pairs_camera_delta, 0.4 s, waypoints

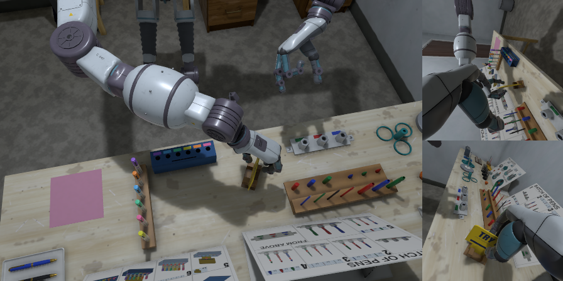R 143 64 920, -1 44 90, 95 29 -13, 32, tips 22 31 154, 30 84 154, 6 84 155. L 256 -169 879, 22 94 26, 96 -26 13, 61, tips 21 -2 153, 21 -114 154, 8 -54 93. Base. Camera 987, 1 -44 -90

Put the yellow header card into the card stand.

R: position x=+1 y=+17 z=+34 rotation rx=-0.1 ry=+0.1 rz=+0.0 grip=-4 thumb thumb_x=+0 thumb_y=+2 thumb_z=+0 index index_x=+0 index_y=-1 index_z=+0 middle middle_x=-1 middle_y=-1 middle_z=+0 | L: position x=+0 y=+0 z=+0 grip=-1 thumb thumb_x=+0 thumb_y=+0 thumb_z=+0 index index_x=+0 index_y=+0 index_z=+0 middle middle_x=+0 middle_y=+0 middle_z=+0 | base forward=+0 left=+0 turn_left=+0.0
